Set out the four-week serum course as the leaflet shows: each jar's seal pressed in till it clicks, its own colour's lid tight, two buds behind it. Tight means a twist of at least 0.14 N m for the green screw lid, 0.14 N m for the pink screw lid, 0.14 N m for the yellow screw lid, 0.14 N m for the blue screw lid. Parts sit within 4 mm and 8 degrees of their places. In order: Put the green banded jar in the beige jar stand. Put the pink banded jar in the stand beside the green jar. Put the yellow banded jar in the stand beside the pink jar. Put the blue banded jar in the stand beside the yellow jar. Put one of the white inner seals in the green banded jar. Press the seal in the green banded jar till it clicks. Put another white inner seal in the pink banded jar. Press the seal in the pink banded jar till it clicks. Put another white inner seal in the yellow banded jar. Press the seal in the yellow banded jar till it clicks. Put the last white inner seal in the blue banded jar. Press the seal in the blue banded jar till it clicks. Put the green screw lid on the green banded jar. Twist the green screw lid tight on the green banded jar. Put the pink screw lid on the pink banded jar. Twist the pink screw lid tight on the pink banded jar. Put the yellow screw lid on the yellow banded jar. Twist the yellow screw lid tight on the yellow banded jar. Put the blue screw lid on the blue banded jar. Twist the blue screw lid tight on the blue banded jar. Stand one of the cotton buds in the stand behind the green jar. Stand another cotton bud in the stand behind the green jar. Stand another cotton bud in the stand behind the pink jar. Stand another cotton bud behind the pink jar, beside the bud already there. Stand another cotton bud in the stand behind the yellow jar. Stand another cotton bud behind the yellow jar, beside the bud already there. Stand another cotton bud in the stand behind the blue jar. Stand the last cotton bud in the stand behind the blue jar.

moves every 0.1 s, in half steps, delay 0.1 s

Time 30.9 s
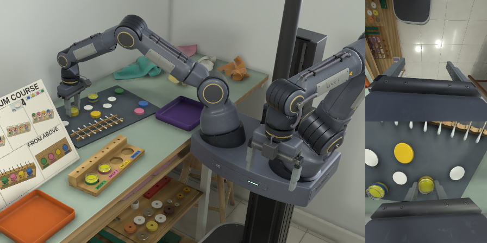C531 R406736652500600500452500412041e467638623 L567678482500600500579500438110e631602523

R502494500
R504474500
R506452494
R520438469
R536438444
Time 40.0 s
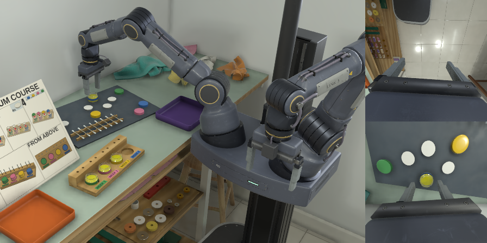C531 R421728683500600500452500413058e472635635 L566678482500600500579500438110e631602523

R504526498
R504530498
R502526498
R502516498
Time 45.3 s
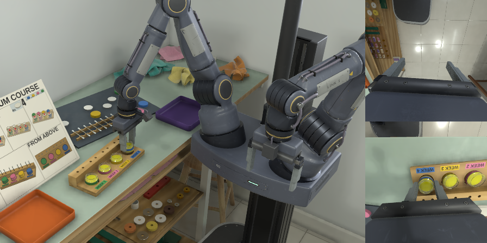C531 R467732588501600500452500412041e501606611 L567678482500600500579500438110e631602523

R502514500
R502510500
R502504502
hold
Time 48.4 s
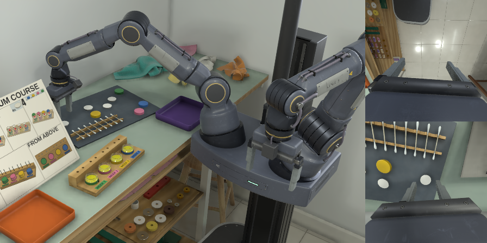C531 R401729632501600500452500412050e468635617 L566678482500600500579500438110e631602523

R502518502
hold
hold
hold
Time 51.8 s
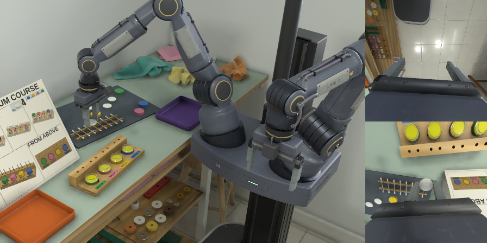C531 R435714595500600500452500412035e496609611 L567678482500600500579500438110e631602523

R518514399
R515514397
R515512391
R515510391
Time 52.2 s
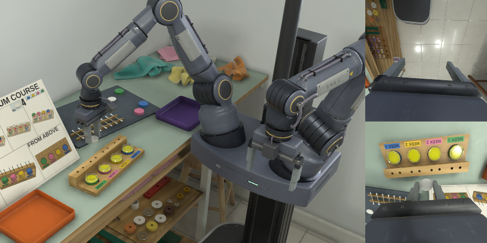C531 R439717572501600500452501412035e494610601 L567678482500600500579500438110e631602523

R515514397
R512522409
R508534438
R506542468
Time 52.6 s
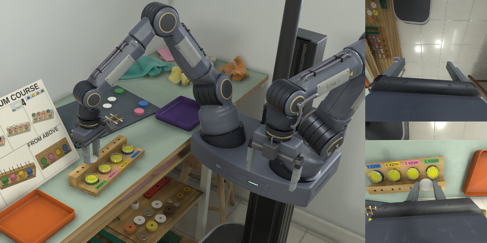C531 R442720550500600500452501412035e491615588 L567678482500600500579500438110e631602523

R503532490
R502518500
hold
hold
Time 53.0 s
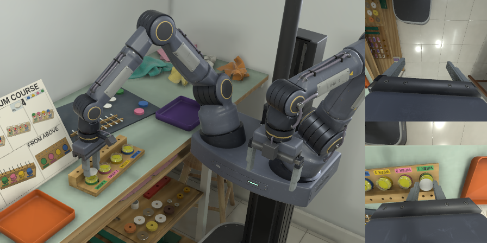C531 R442728545500600500452500412035e489619583 L567678482500600500579500438110e631602523

hold
R498508500
R496518500
R498516500
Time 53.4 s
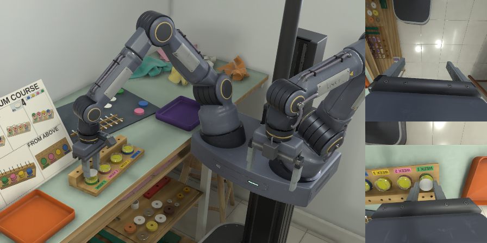C531 R442729545500600500452500412035e489619583 L567678482500600500579500438110e631602523

R500508500
hold
R502500500500500500514
R502500500500500500507
hold
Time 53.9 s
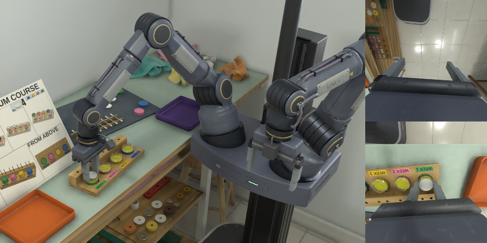C531 R442731545500600500452500412035e488621582 L567678482500600500579500438110e631602523

hold
hold
hold
R500496502
R502492502
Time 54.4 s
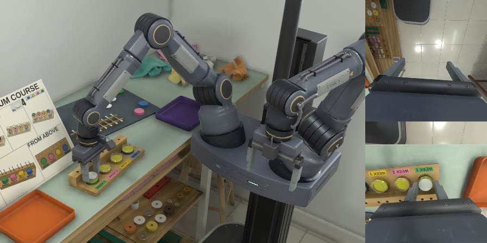C531 R442731545500600500452500412042e488621582 L567678482500600500579500438110e631602523

R502488500
R502490500
hold
R502498502
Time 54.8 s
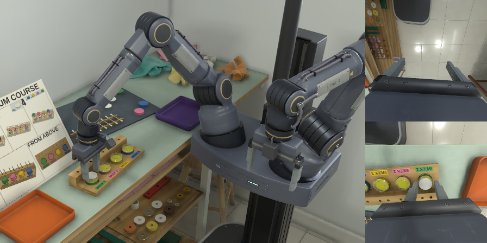C531 R442729545500600500452500412042e488620582 L567678482500600500579500438110e631602523

R502498502500500500467
hold
hold
hold
hold
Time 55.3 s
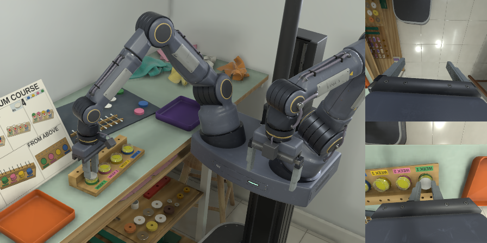C531 R442729545500600500452500412019e488620582 L567678482500600500579500438110e631602523

hold
R502500500
R502504500
R502510500
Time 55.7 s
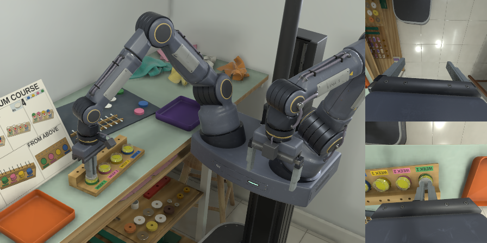C531 R442730545500600500452500412008e488620582 L567678482500600500579500438110e631602523

R502516502
R502520504
R502520504
hold
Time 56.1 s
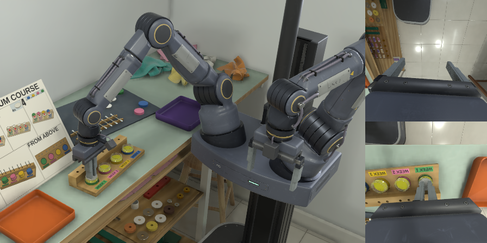C531 R442731545500600500452499412008e488621582 L567678482500600500579500438110e631602523

hold
hold
R499498508500500500540
R497478520500500500540
R490472556500500500540
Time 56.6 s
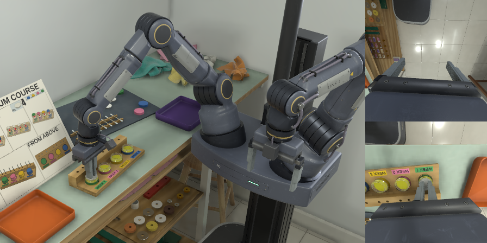C531 R442730545500600500452500412008e488620582 L567678482500600500579500438110e631602523

R488480589500500500534
R483490607
R481496605
R483496609
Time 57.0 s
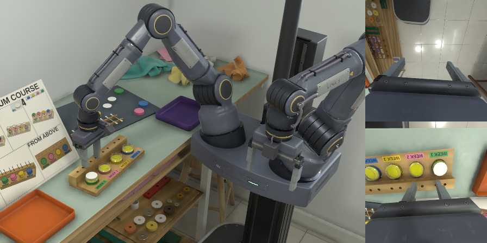C531 R439727561500600500452500412050e489616592 L567678482500600500579500438110e631602523

R485494607
R483492605
R479494603
R479498605
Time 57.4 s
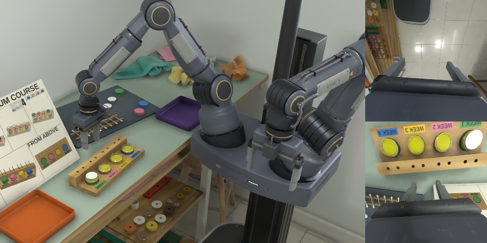C531 R435725587500600500452500412050e489613606 L567678482500600500579500438110e631602523

R479500609
R479500607
R477498607
R475496607
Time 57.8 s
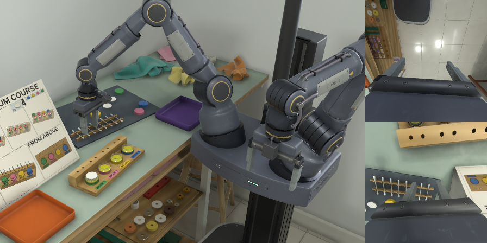C531 R431726608500600500452500412050e488614612 L567678482500600500579500438110e631602523

R477496607
R481498605
R486500601
R483500605
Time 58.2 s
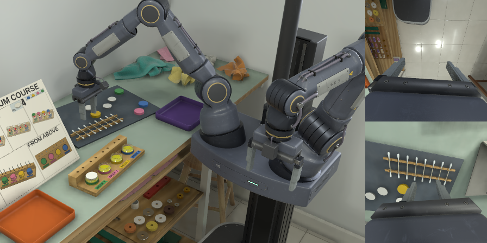C531 R425725634500600500452500412050e484618621 L567678482500600500579500438110e631602523

R479498603
R477500605
R482508597
R487524573
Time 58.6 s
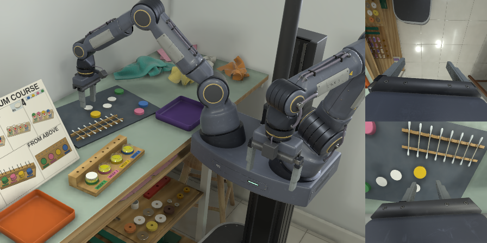C531 R421726656501600500452500412050e478625628 L567678482500600500579500438110e631602523

R493538544
R497532516
R500518504
R502506500
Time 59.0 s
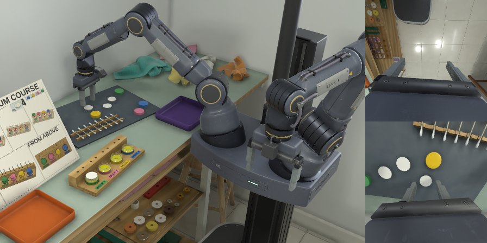C531 R419732664501600500452500412050e475630631 L566678482500600500579500438110e631602523

hold
hold
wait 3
R504496498
hold
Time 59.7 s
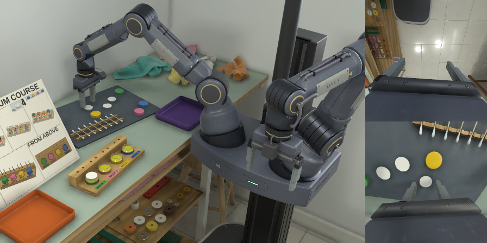C531 R419733664500600500452500412050e475631631 L566678482500600500579500438110e631602523

hold
hold
R502510502
R502520504
R502522502
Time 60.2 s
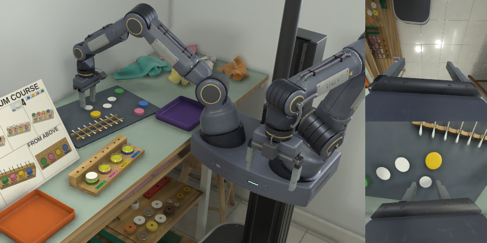C531 R419734664500600500452500412050e474631631 L567678482500600500579500438110e631602523

R500516500
R500508500
R502504500
hold
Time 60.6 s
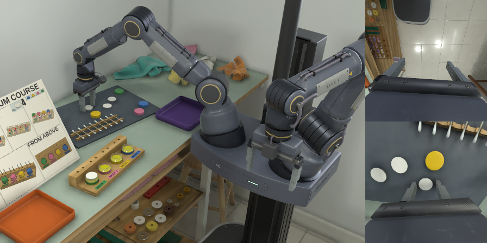C531 R419738664500600500452500412050e473633632 L566678482500600500579500438110e631602523

hold
R504498500500500500479
hold
R502496500
hold
